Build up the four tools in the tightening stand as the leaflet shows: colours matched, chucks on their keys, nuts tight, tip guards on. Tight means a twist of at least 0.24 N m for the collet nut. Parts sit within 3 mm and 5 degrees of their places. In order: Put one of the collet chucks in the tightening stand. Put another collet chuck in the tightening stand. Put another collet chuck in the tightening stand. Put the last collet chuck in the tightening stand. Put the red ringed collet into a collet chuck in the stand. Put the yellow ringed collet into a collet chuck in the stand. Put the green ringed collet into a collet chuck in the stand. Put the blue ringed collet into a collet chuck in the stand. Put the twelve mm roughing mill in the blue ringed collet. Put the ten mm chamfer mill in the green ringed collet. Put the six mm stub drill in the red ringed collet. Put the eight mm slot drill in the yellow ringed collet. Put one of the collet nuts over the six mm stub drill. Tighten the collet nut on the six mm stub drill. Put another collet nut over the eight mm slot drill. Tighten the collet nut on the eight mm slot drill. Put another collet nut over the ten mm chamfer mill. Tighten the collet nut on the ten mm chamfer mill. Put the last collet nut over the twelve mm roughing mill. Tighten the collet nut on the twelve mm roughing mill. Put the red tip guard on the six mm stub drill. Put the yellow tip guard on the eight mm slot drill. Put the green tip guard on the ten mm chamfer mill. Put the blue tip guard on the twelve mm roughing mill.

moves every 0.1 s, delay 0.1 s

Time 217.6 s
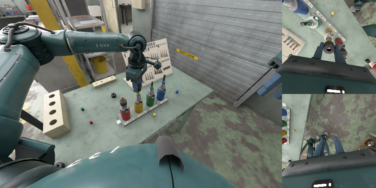C546 R598557303500600499595500469031e632526240 L496587342500600499456499410034e424527320 E512546

L500505500
L500505500
L500506500
L500506500
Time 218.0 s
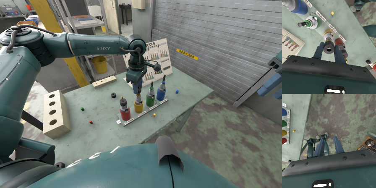C546 R598557303500600499595500469031e632526240 L496590342500600499456499410034e424529320 E512546

L500505500
L500505500
L501505500
L501505500
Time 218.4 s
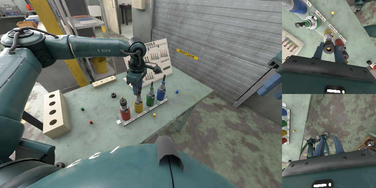C546 R598557303500600500595500469031e632526240 L496592342500600499456499410034e424530321 E512546

L500505500
L500505500
L500505500
L500506500
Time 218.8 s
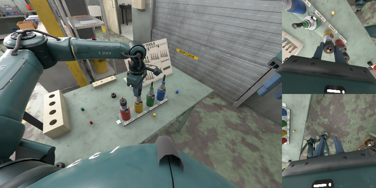C546 R598557303500600499595500469031e632526240 L496594342500600499456499410034e424531321 E512546

L500506500
L500505500
L500505500e503498501
L500504500
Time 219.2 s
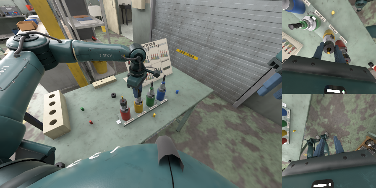C546 R598557303500600500595500469031e632525240 L496597342500600499456500410034e424531321 E512546

L500503500
hold
hold
hold
